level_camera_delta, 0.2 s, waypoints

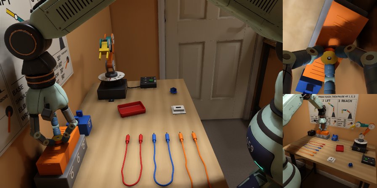R -236 328 453, 0 100 0, -99 0 12, 21, tips 0 -19 146, 15 9 146, -17 9 146. Base. Camera 433, -3 43 90, 100 6 0

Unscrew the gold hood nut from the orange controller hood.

R500500501500453500485t500511495i486492492m515492492 B500500500
